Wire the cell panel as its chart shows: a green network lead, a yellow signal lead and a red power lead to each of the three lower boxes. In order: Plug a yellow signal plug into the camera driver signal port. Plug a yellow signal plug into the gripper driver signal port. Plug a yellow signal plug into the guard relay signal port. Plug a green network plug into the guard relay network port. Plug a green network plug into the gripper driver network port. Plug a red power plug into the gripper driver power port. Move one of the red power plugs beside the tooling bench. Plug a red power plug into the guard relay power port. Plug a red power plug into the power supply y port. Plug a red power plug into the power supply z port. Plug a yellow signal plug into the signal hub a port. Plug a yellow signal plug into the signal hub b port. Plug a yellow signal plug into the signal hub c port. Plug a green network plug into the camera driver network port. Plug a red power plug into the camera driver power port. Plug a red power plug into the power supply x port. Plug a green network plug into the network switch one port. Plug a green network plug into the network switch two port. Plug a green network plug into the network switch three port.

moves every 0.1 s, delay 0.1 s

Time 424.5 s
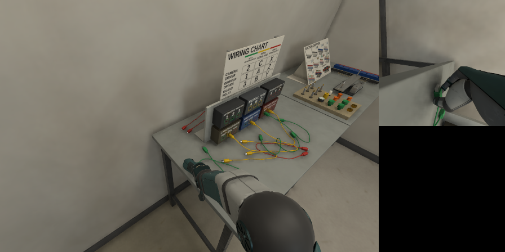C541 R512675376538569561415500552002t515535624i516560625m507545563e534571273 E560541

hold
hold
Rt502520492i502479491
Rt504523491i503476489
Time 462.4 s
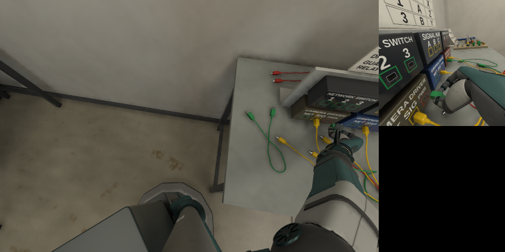C568 R635651304513565574598501481002t516535622i517559623m507545563e541566228 E649569

hold
hold
hold
R502500499
R505501498
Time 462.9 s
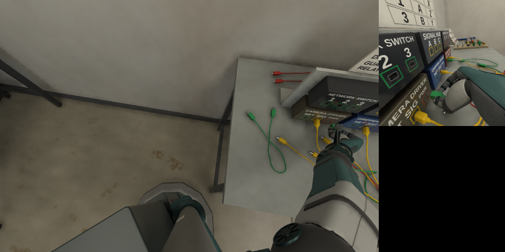C568 R635652304513565574598501481002t516535622i517559623m507545563e541566228 E649569

R509502497500501500500
R512503495500502499500
R515503494
R517503493501502499500
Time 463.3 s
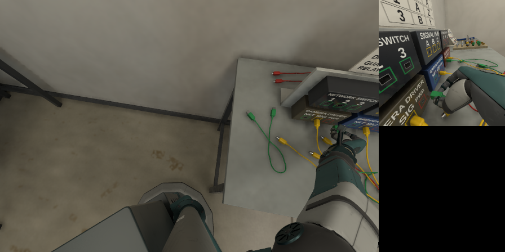C568 R638652303514565574598501480002t516535622i517559623m507545563e543568228 E649569

R518503493501503499500
R518503493
R519503494500502499500
R519503495500502499500
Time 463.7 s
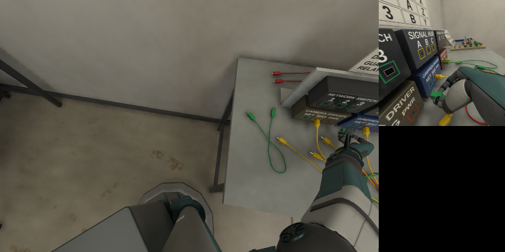C568 R645654300517565574597500477002t516535622i517559623m507545563e546572227 E649569

R518504497
R517504499500501499500
R515504503
R513503506
